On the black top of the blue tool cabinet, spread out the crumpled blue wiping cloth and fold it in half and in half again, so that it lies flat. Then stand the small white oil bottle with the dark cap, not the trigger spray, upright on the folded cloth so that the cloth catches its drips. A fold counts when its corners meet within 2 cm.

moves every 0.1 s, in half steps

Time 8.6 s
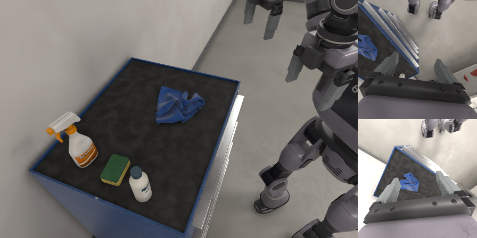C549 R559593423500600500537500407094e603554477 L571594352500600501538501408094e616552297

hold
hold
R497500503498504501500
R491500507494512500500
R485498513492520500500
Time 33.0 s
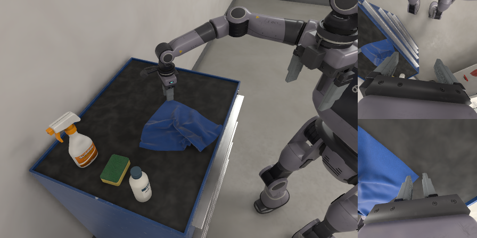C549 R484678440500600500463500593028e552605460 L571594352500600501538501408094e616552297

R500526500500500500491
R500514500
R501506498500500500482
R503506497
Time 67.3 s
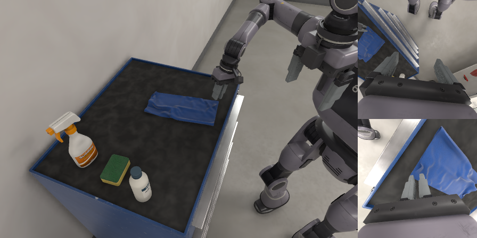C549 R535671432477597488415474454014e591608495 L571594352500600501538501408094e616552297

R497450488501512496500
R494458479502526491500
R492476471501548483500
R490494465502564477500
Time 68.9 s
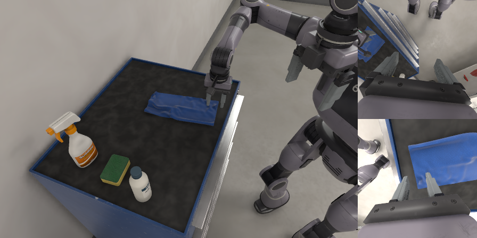C549 R531670419498600500404498527044e568603481 L571594352500600501538501408094e616552297

R498552499501500504500
R500544500
R500530500
R500522500
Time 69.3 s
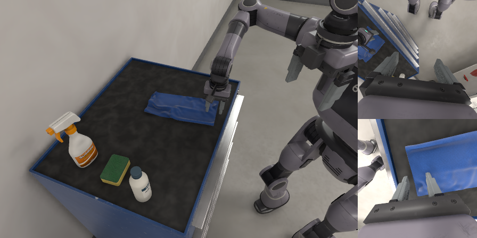C549 R531678419497600501404497527044e567605480 L571594352500600501538501408094e616552297

R500520500500500500491
R498512501
R496504501500500500483
R494502502
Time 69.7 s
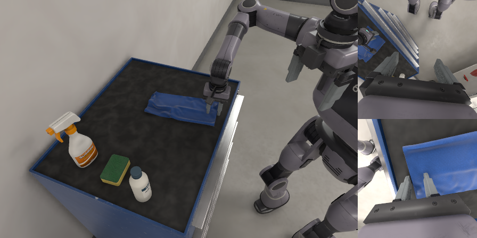C549 R530680419496600501404496527027e566606479 L571594352500600501538501408094e616552297

R492502502500500500484
R490502503
R490504503500500500491
R490504503
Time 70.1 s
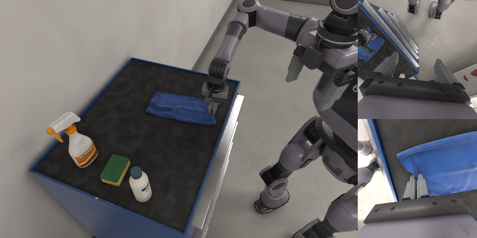C549 R528680419496600501404496527007e566606479 L571594352500600501538501408094e616552297

R493504504499500498495
R491504505
R490504503
R492502502
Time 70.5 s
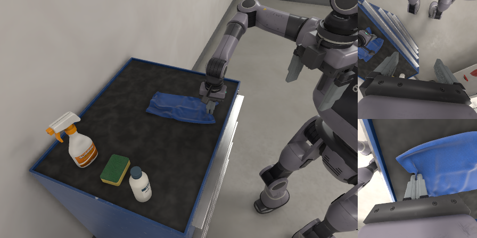C549 R527680420497600501404497527004e565606479 L571594352500600501538501408094e616552297

R495502504
R495502504
hold
R500502500
hold
R500498500
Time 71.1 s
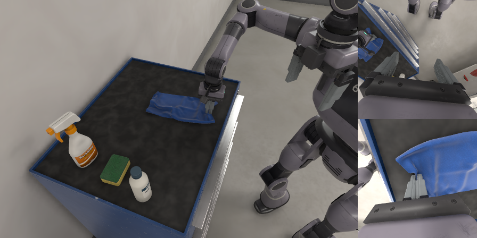C549 R526680420497600501404497527004e565606479 L571594352500600501538501408094e616552297

R492484502e500488500 Le500502500
R480466504
R464448506499500504500
R450440508498500507500
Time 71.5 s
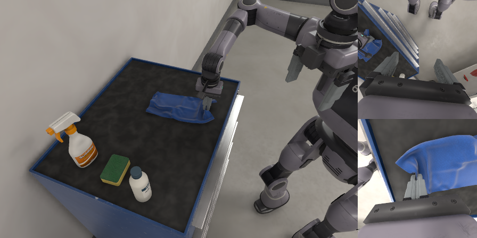C549 R522673421496600500404496527004e565604478 L571594352500600501538501408094e616552297

R439432511498502507500
R430426511498502507500
R429422512496500507500
R432428511496500507500
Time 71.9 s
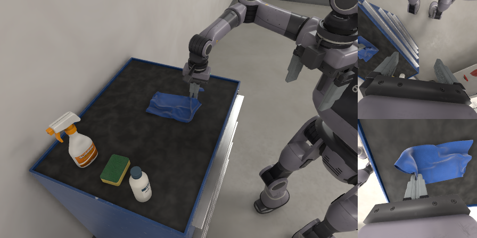C549 R508658424491600498404492528004e564600476 L571594352500600501538501408094e616552297

R459458508
R486486502
hold
hold
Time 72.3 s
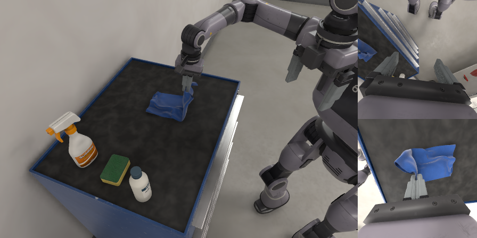C549 R503652425489599497404491528004e562599475 L571594352500600501538501408094e616552297

R500500500
hold
hold
hold
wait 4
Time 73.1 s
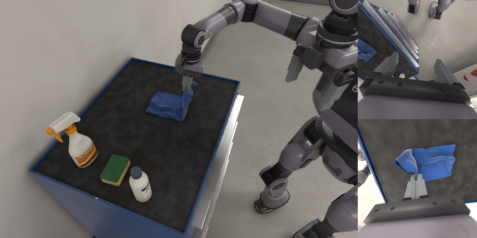C549 R503652425489599497405491528004e562599475 L571594352500600501538501408094e616552297

R519500493502502499500
R541500482501504498500
R561498474500504494500
R574498469500506492500
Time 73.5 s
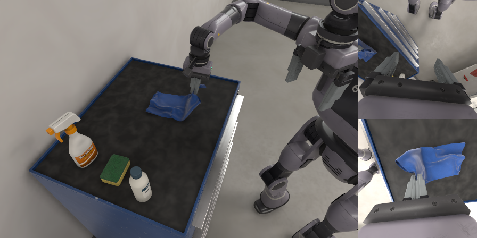C549 R513652420492600498405493530004e564599476 L571594352500600501538501408094e616552297

R581498464502506491500e509490508
R583500464502506491500
R581500464502506491500
R576500468502506491500
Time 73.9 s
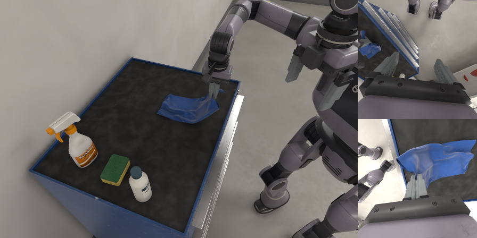C549 R530652413497600500406497535004e565598477 L571594352500600501538501408094e616552297

R559498475500504494500
R541498482501504496500
R522500490
R507500496499500498500
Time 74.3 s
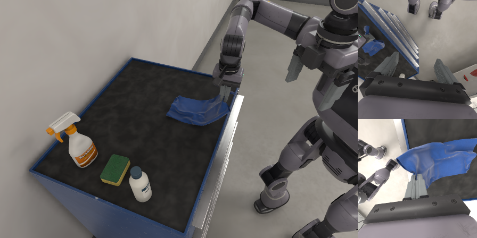C549 R537652409499600500407499537004e564598476 L571594352500600501538501408094e616552297

R500500500
hold
hold
hold
R504500499
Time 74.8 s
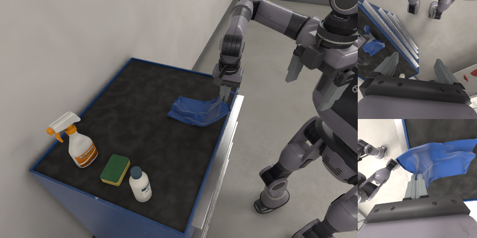C549 R537652409500600500407500536004e564598477 L571594352500600501538501408094e616552297

R520500488
R537498477
R544496473
R537496477499500498500
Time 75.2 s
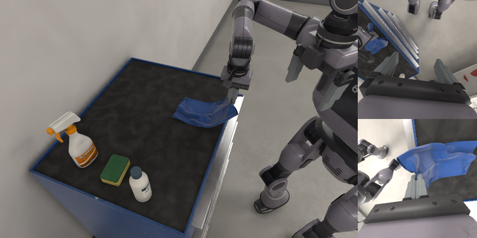C549 R544651405500600500407500536004e563597475 L571594352500600501538501408094e616552297

R502494493497502490500
R463492510493506483500
R436490524492508477500
R423492530491508476500
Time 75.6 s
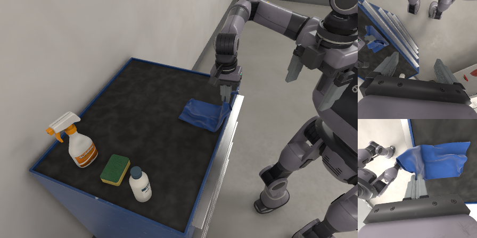C549 R536649408513599495409514540004e562598475 L571594352500600501538501408094e616552297

R420506533490510474500
R426524531490510474500
R436542531493510475500e478510473
R444552528493508477500
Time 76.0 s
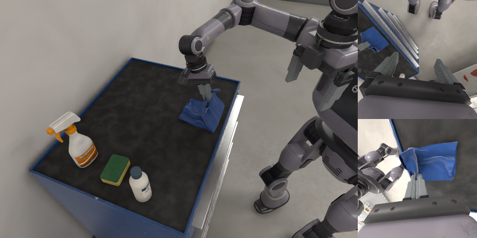C549 R522655414531594487417534544004e559600471 L571594352500600501538501408094e616552297

R447556527492508479500
R450558529492508479500
R457550525495506483500
R468538518496504487500
